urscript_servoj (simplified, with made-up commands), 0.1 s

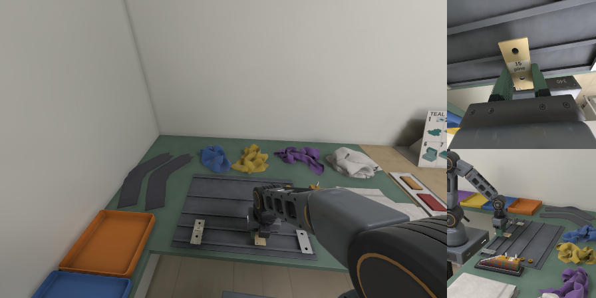R joints -17 -2 138 0 43 16, 331 84 55, 0 0 -100, 3 -100 0, 35. Torso joints 405. Base. Camera 27 176 628, 80 9 -60, 11 -99 0
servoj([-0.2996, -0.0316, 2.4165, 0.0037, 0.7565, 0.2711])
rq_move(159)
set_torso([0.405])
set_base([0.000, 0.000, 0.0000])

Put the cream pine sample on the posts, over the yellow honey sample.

servoj([-0.2269, -0.0770, 2.3612, 0.0020, 0.8601, 0.2011])
rq_move(178)
set_base([0.000, 0.000, -0.0003])
